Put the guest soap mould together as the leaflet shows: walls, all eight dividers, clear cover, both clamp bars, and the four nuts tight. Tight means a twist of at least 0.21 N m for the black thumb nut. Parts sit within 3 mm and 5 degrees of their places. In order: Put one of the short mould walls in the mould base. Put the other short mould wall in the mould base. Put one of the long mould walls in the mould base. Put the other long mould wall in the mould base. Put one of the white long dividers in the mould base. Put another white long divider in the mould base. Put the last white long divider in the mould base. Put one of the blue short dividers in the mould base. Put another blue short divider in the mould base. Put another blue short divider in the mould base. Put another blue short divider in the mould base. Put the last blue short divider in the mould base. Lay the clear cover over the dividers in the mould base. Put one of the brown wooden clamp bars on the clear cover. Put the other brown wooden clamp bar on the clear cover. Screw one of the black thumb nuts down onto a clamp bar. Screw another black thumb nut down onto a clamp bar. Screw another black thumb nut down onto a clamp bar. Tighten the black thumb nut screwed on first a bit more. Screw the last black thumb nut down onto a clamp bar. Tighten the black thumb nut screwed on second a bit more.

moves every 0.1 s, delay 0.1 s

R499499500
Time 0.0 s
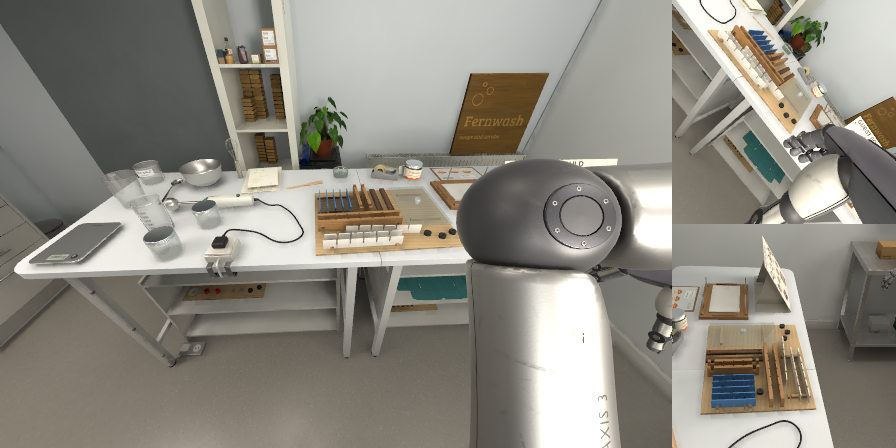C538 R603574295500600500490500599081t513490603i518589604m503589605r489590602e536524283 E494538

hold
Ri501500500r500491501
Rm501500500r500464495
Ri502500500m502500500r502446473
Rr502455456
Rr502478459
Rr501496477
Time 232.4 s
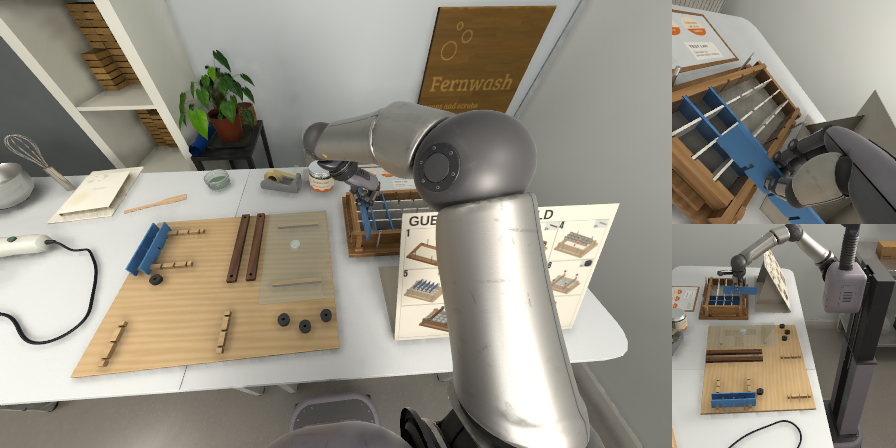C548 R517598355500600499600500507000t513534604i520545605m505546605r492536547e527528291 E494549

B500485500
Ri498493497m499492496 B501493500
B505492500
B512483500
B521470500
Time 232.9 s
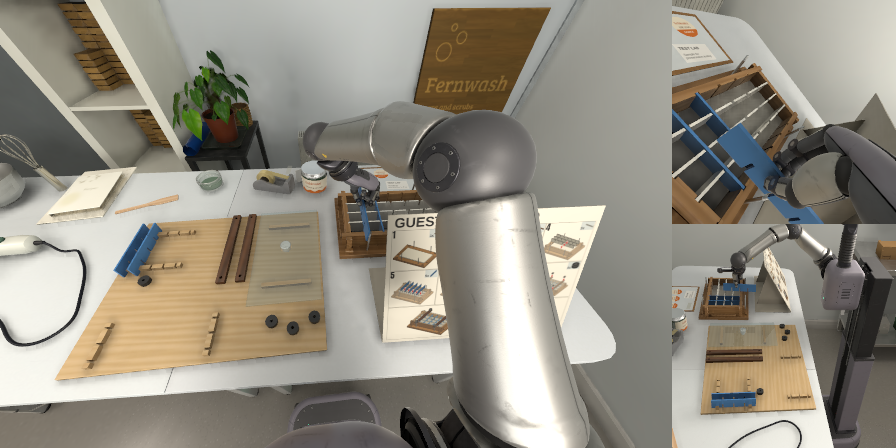C548 R518597355501600500600499507000t513534604i520545605m505545605r492536547e530528292 E494549

B528459500
B532452500
B533451500
B530455500
B525464500
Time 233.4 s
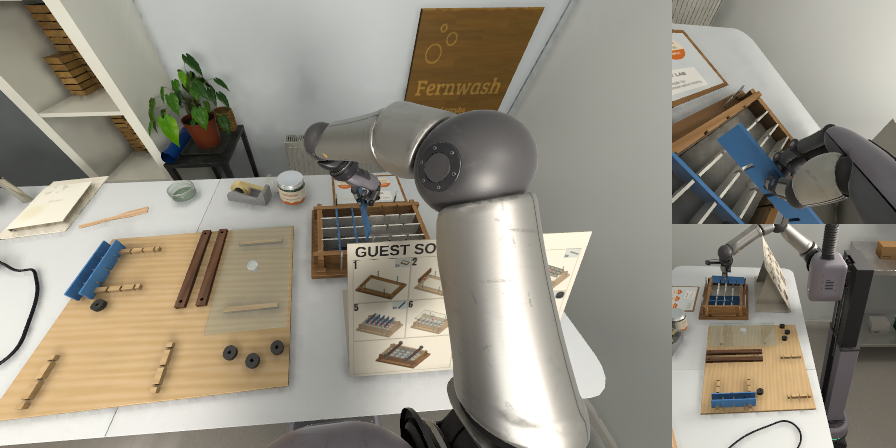C548 R518598355500600499600500507000t513534604i520545605m505545605r492536547e529527291 E494549

B517475500
hold
hold
hold
hold
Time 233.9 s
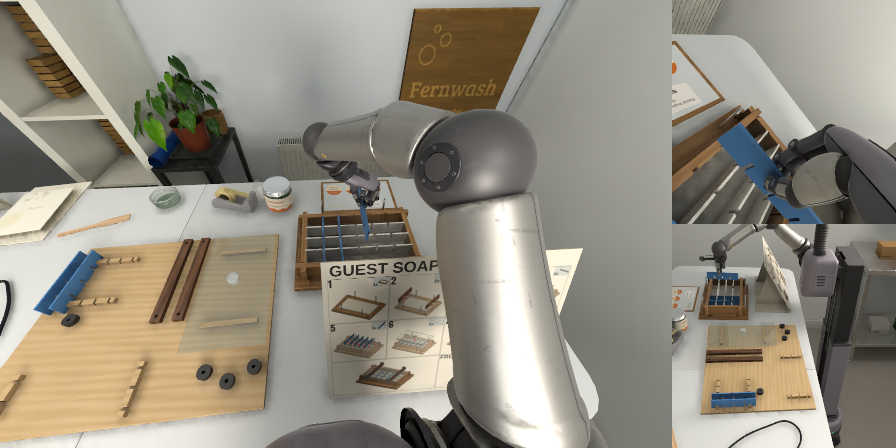C548 R517597354501600499600499507000t513534604i520545605m505545605r492536547e529527291 E494549

hold
hold
hold
hold
hold
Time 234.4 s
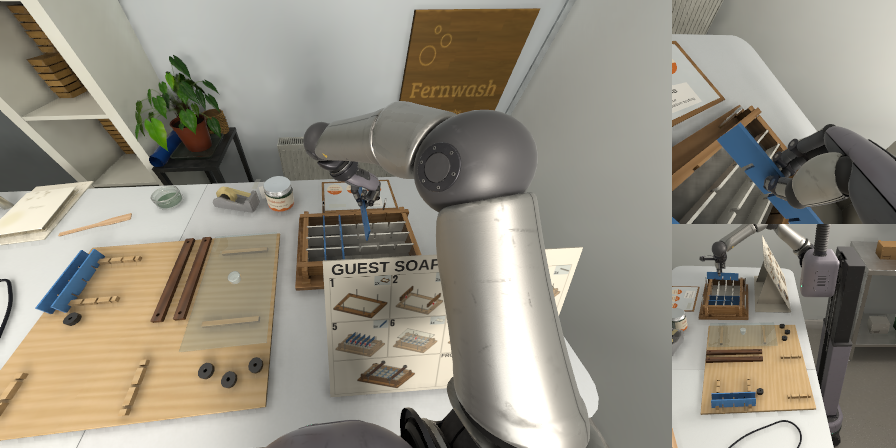C548 R518598355501600499600500507000t513534604i520545605m505545605r492536547e530528291 E494549

R493502496
R488506495
R487515495
R490522496
R495526497
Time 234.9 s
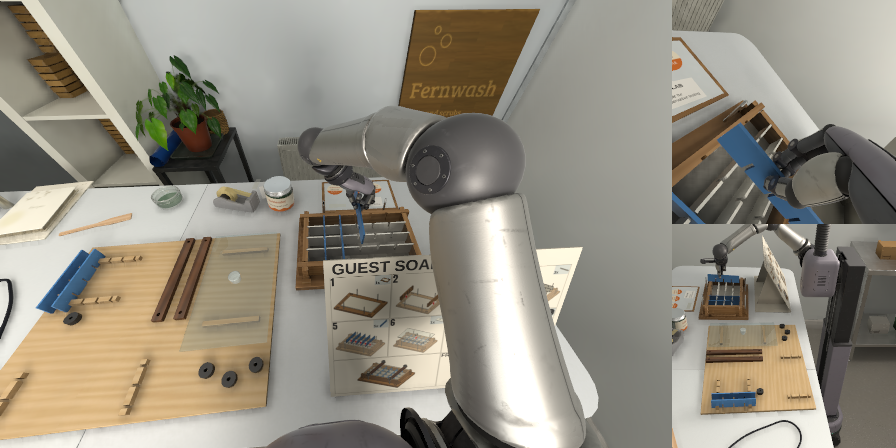C548 R514601354501600499600499507000t513534604i520545605m505545605r492536547e528528292 E494549

R499523499
R500515499
hold
hold
hold
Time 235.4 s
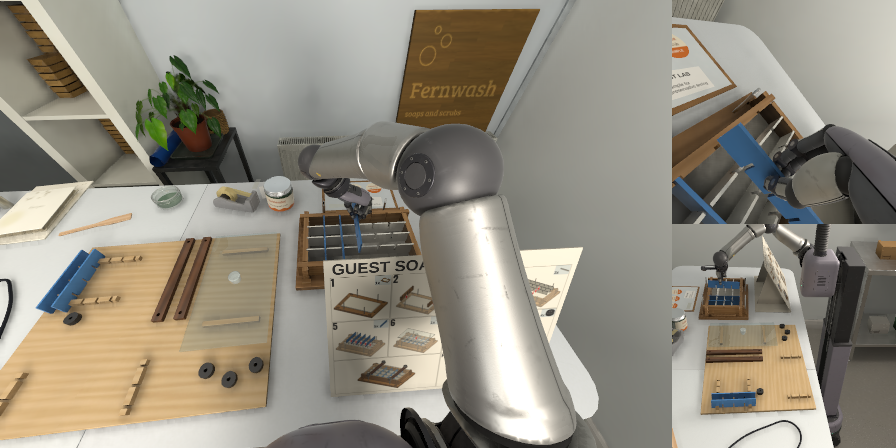C548 R514608354501600499600499507000t513534604i520545605m505545605r492536547e527532294 E494549

R501504498499500499500
R503509497497500497500
R505514497496499495500
R505514497496499495500
R504513498
R502511498499500498500
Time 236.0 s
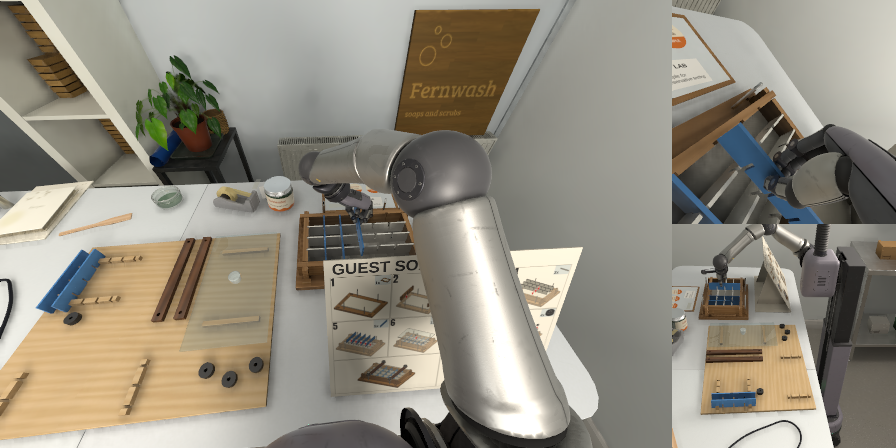C548 R515612353505600495600495508000t513534604i520545605m505545605r492536547e526534296 E494549

R500507499
R499504500501500499500
R499502500502500500500
hold
R500500498503500500500
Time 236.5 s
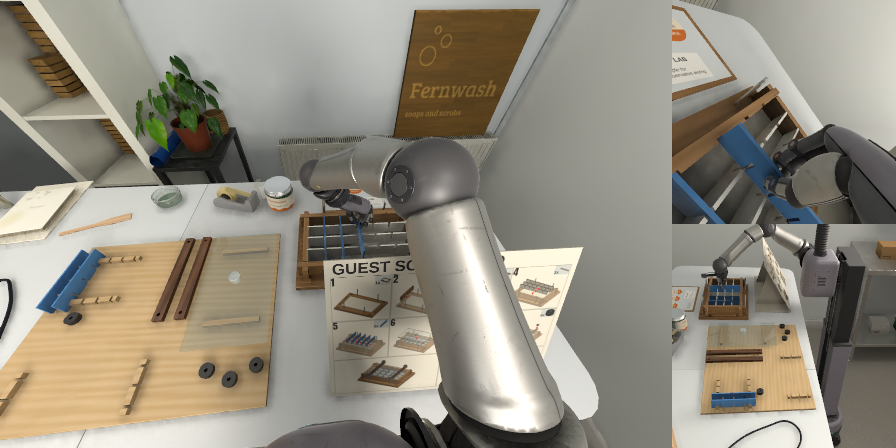C548 R516616353507600495599493508000t513534604i520545605m505545605r492536547e525536297 E494549

R500500498503500500500
R500502498
R499503498502500500500
hold
R499501499
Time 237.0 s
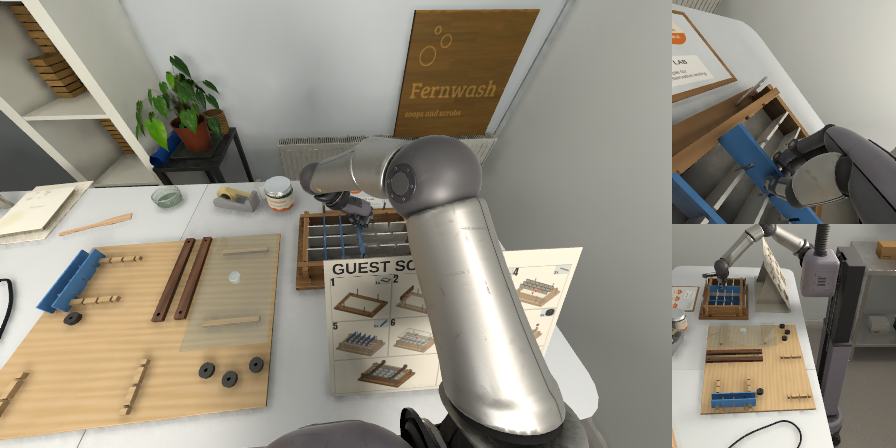C548 R516617353507600499600494508000t513534604i520545605m505545605r492536547e525535296 E494549

hold
hold
R499505499499500500500
R499510499
R500515500
R500515500499500500500t501513496i498492497e495508504
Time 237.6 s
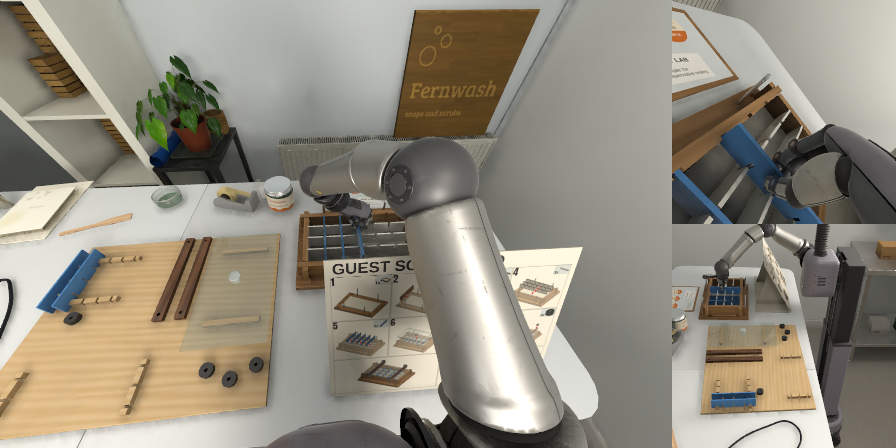C548 R516619353507600499600493507000t513534604i520545605m505545605r492536547e525536297 E494549

R500515499
R499513499499500500500
R499508499
hold
R500501499
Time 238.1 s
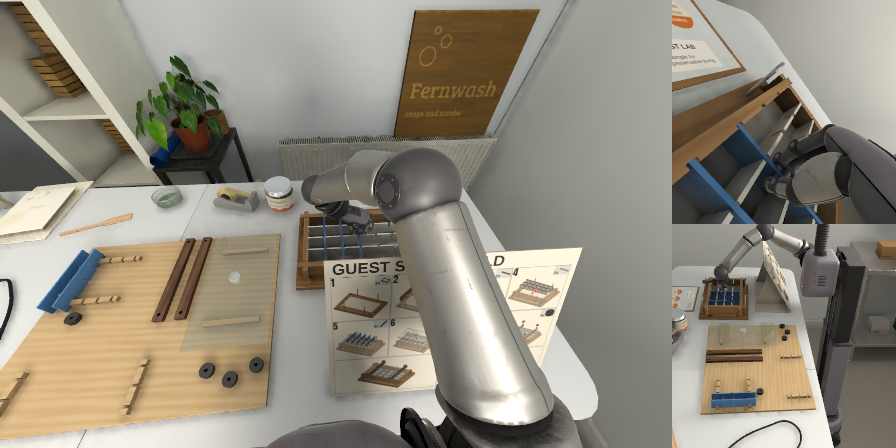C548 R516625353507600497600494507000t513533605i520545605m505545605r492536547e523540299 E494549

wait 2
Rt501507498i499496499m500496498
Rt500501500i500500501m500499500
Rt500498500i500502500m500502500
R500499499t500497500i500503500m500503500
R499489499t500496500i500504500m500504500
R499475499t500492500i500508500m500508500r500499502
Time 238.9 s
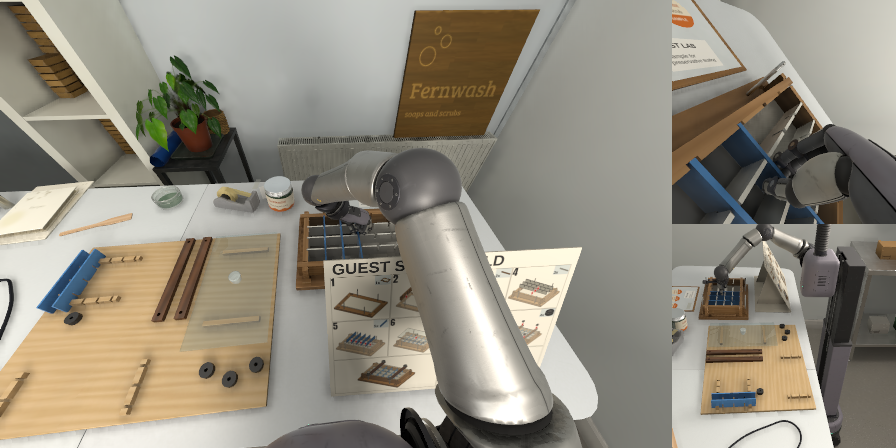C548 R516625353507600497600494507002t512531605i520546606m505546605r492536547e523540299 E494549

R499461499r500499504
R500454499t500496499r500499505
R500457499r500499505
R500465499r500499504
R500478499r500499503
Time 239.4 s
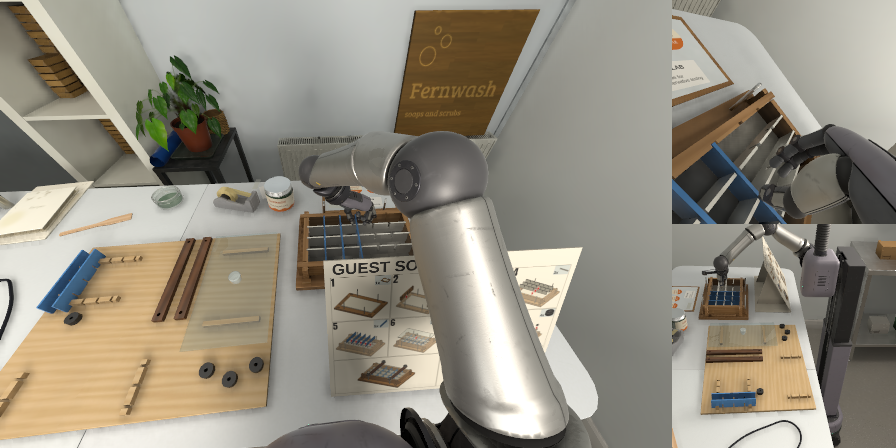C548 R516611353506600498600494507018t512524604i520554606m505555605r492535552e526533295 E494549

Rr500500502
hold
Rr500500501
hold
B499501500
B496507500
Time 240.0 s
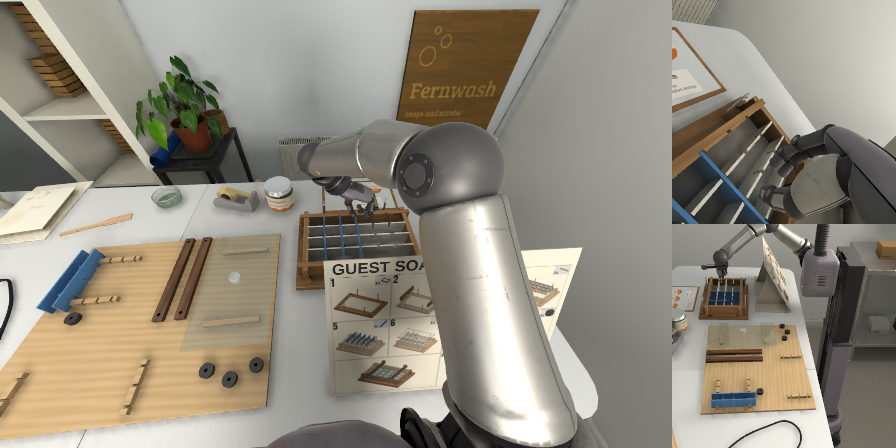C548 R516605353506600497600494507018t512524604i520555606m505555605r492534555e527531293 E494549

B490518500
B482531500
B475543500
B470551500
B468554500
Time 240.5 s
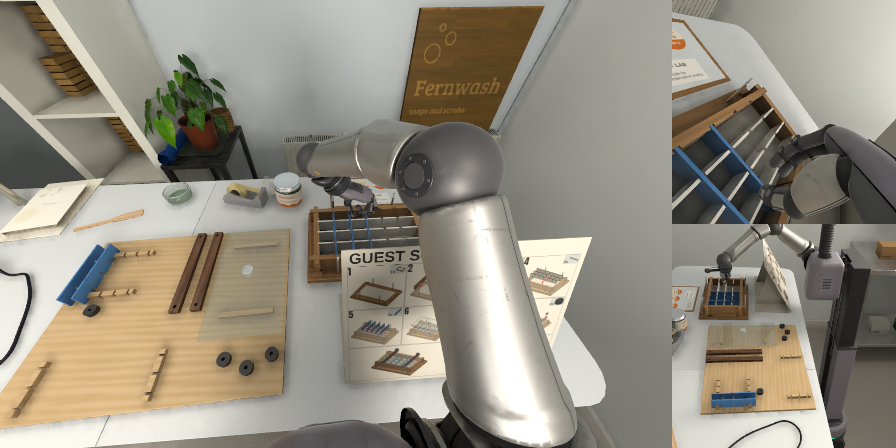C549 R515606352506600497600494507018t512524604i520555606m505555605r492534555e525531292 E494549

B469553500
B472549500
B476542500
B482531500
B490517500
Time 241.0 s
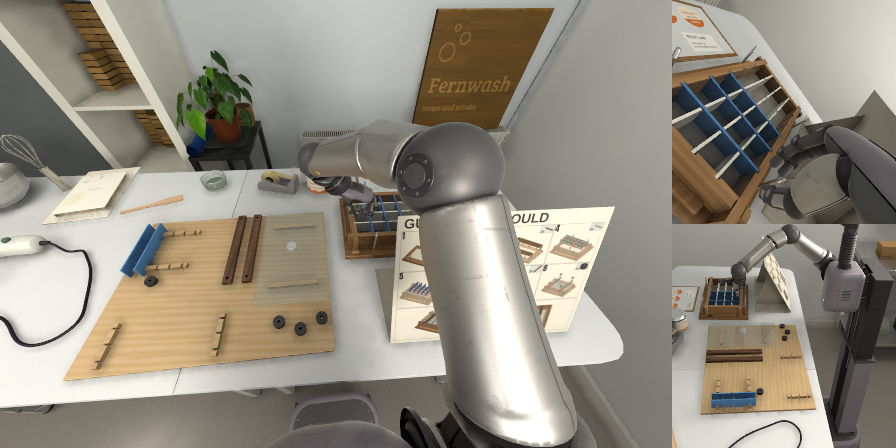C548 R516605353507600497600493507018t512524604i520555606m505555605r492534555e527531294 E494549

B497507500
B501507500
B501514500
B501523500
B501532500
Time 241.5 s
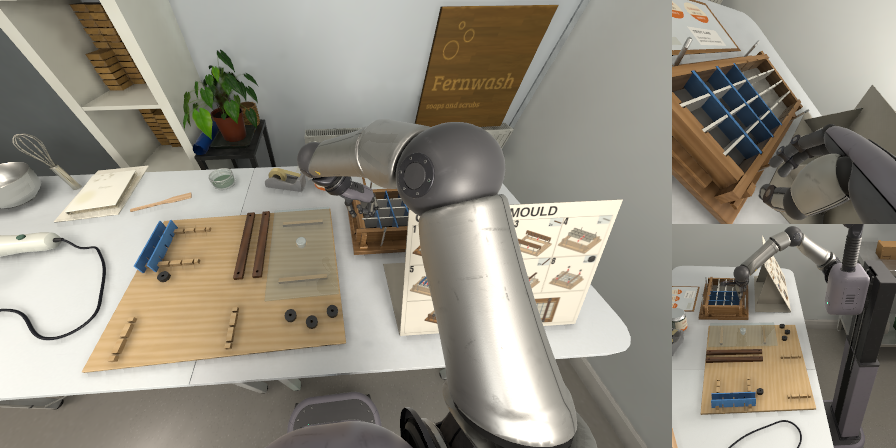C548 R516606353506600497600494507018t512524604i520555606m505555605r492534555e525531293 E494549

B501540500
B501547500
B501554500
B502559500
B502564500
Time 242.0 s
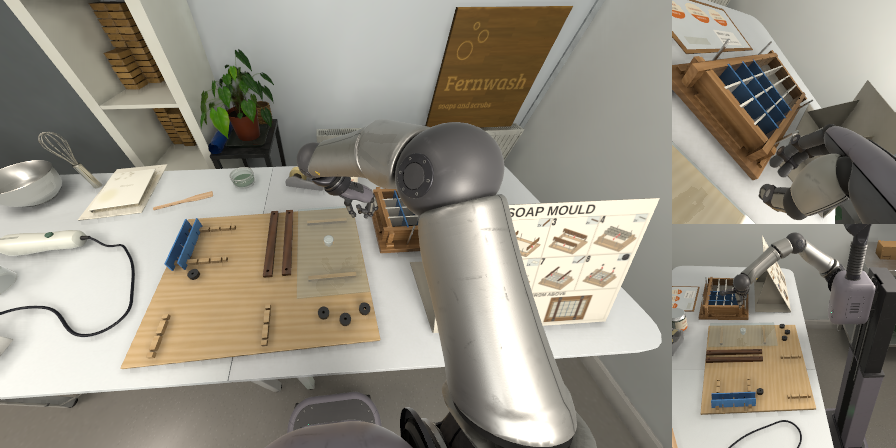C548 R516605353506600497600494507018t512524604i520555606m505555605r492534555e523531293 E494549

B502568500
B502572500
B502574500
B502576500
B502576499
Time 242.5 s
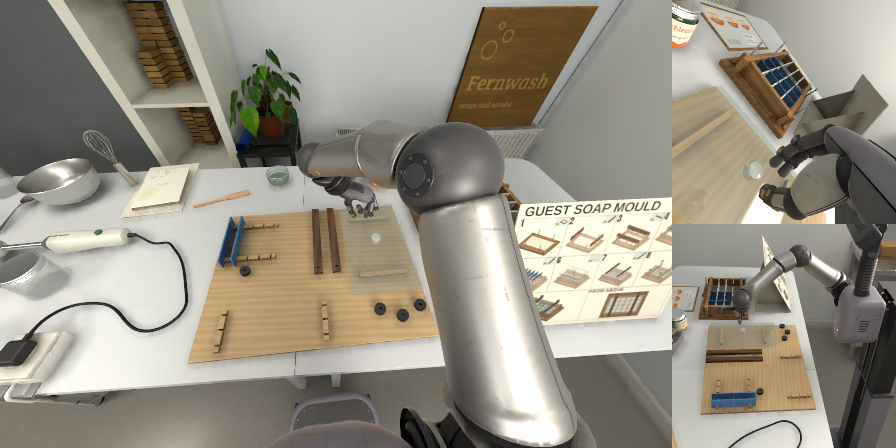C548 R516605353506600497600494507018t512524604i520555606m505555605r492534555e526531294 E494549

B503575499
B502574500
B502571500
B502568500
B502564500
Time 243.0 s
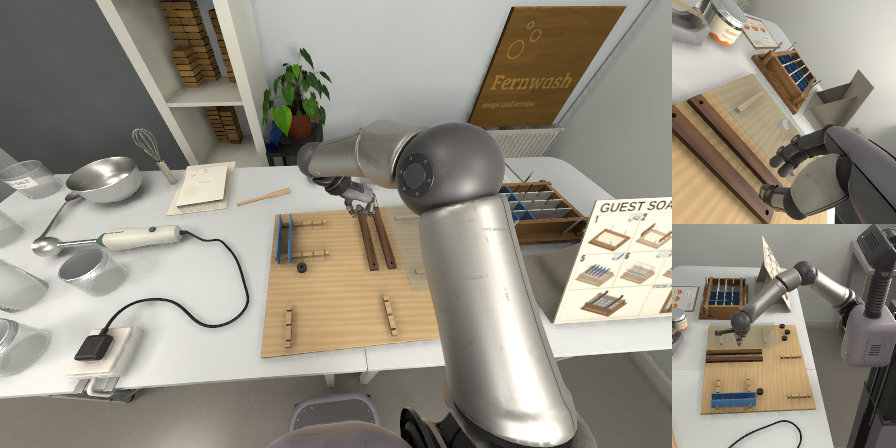C548 R516605353507600497600494507018t512524604i520555606m505555605r492534555e527531293 E494549

B502559500
B501553500
B501546500
B501539500
B501531500
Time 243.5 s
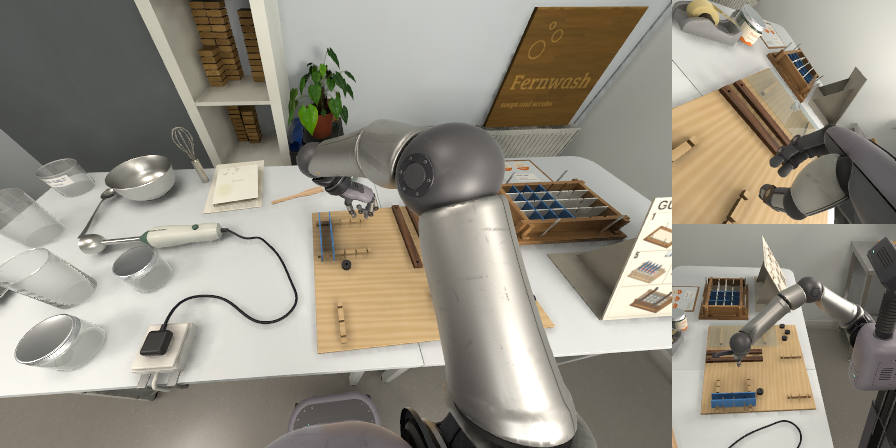C548 R516605353507600497600493507018t512524604i520555606m505555605r492534555e527531293 E494549

B501524500
B501515500
B500507500
hold
hold
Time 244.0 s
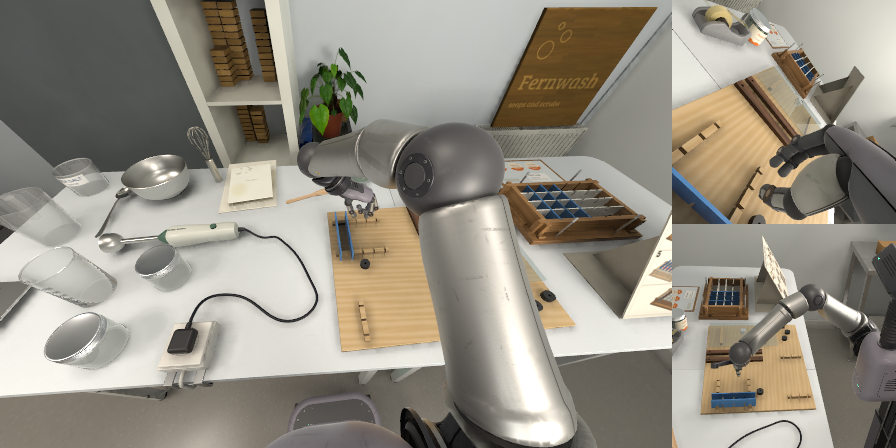C548 R517605353507600497600493507018t512524604i520555606m505555605r492534555e528531293 E494549

hold
hold
hold
R498501509501499502500
R497503518501499503500
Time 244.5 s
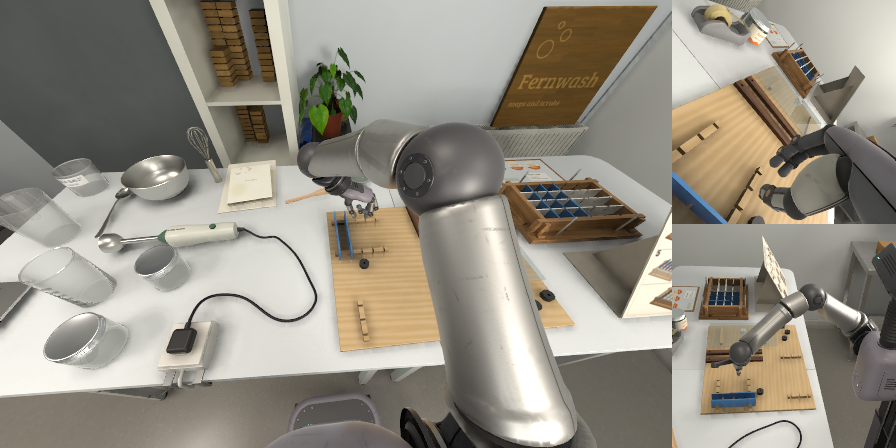C548 R516605353507600497600494507018t512524604i520555606m505555605r492534555e527531293 E494549

R496511525502499504500
R496520525502499504500
R497528518
R498531510501499502500
R499529503
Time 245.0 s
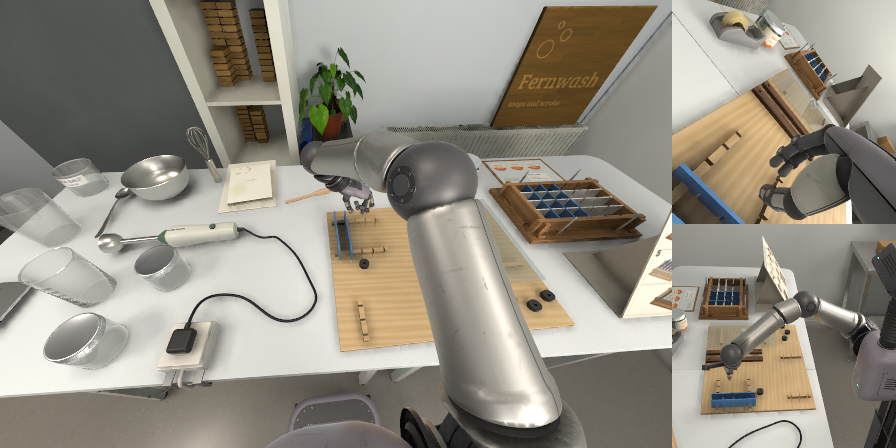C548 R515611362502600499600499509018t512524604i520555606m505555605r492534555e526539298 E494549

R499524500
R499515499
hold
R500501499
hold
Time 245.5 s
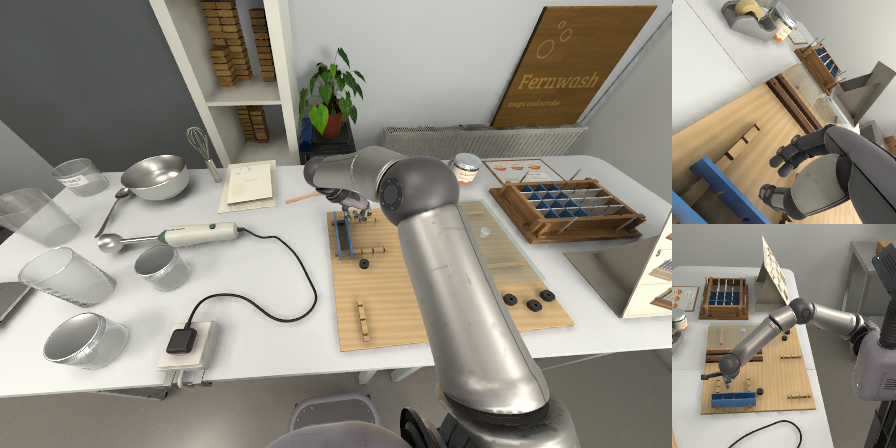C548 R514621363501600499600499509018t512524604i520555606m505555605r492534555e525544301 E494549

hold
hold
R493501497t500502500i500498500m500497500
R487504496500499500500t500503499i500497499m500498499
R483506495t500502500i500498500m500498500
R484506496t500503499i500497499
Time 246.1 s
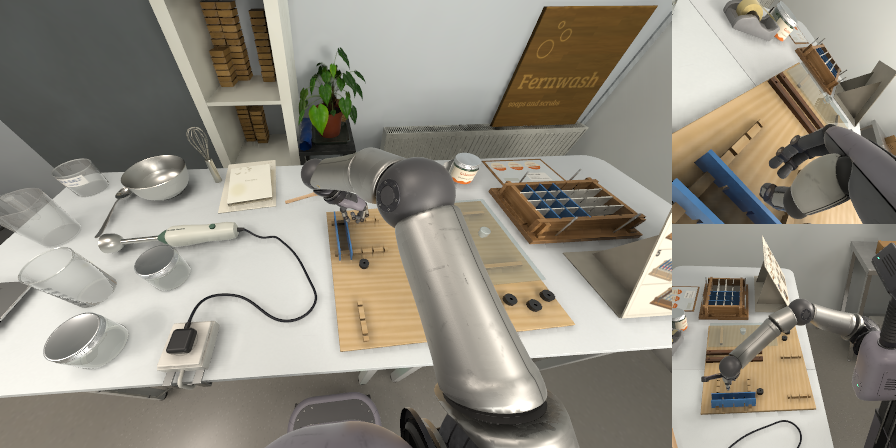C548 R512622362501600499600499510014t513526604i520553605m505553605r492534555e524544301 E494549

R489504497t500500501i500500501
Rt500502500i500498500m500499500
Rt500499501i500501500
hold
hold
R500505499
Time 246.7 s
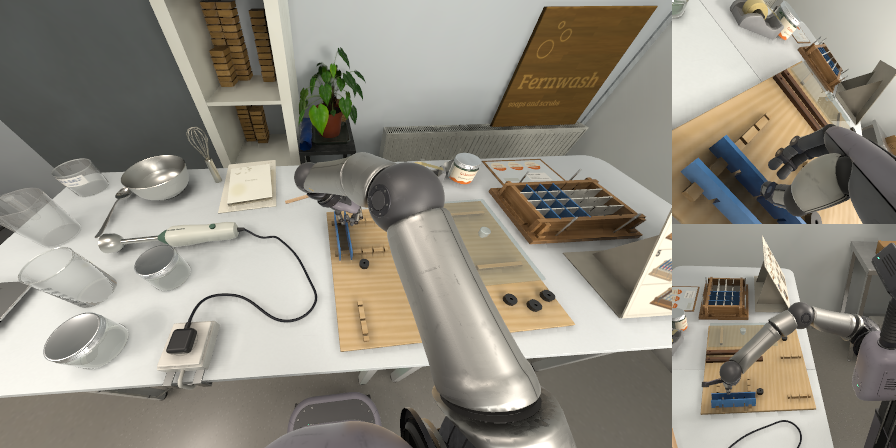C548 R509623362501600499599499510012t513527604i520552605m505552605r492534555e522546301 E494549

R500511499
R501517498m500501500
R500517498
R500512498
hold
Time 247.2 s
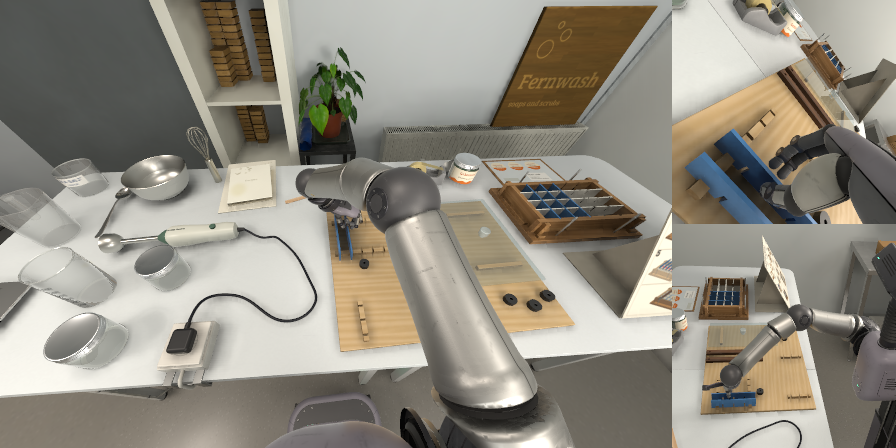C548 R509627361501600499599499510013t512526605i520552605m505552605r492534555e522549302 E494549

hold
hold
Rt500505500i500497500m500497500
Ri500496500m500496500
Rt500505500i500496500m500496500
Rt500505500i500496500m500496500
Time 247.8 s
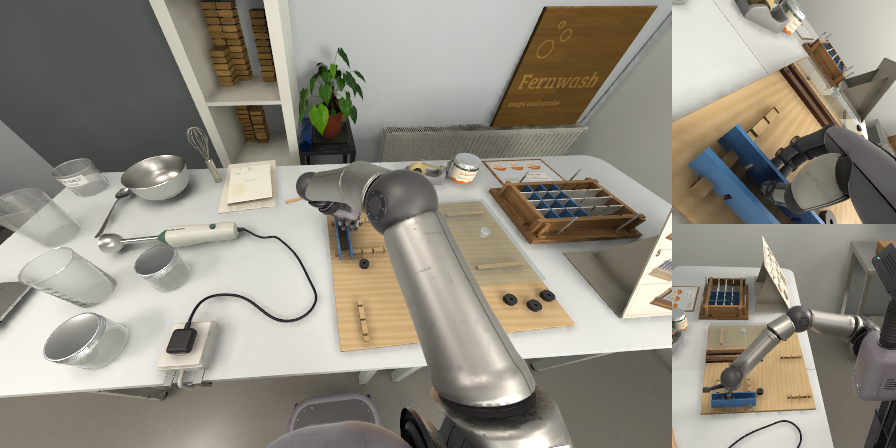C548 R509629361501600499599499510011t513528605i520551605m505551605r492534555e522550302 E494549

Rt500505500i500496500m500496500
Rt500505500i500495500m500496500
R500497499t500501499i500499500m500499500
R500489499t501507498i499498499m500498499e498493497
R500478499t501513495i498496498m500496498r500500498
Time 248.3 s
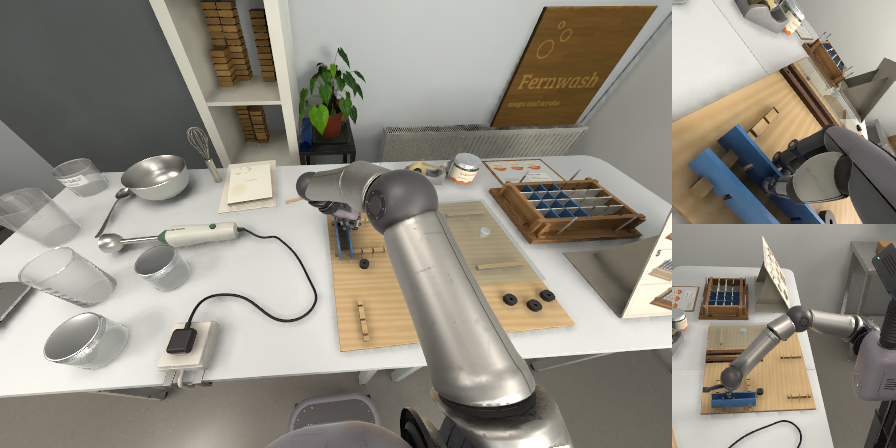C548 R509629361501600499599499510001t513533605i520546606m505547606r492534555e522550303 E494549

R499463499t502516493i498494497m500494496
R499452499t501514494r500500497
R499446499t501514494i499492497m499493496
R502445498t501514495r500500498
R509449492500501500500r500500498
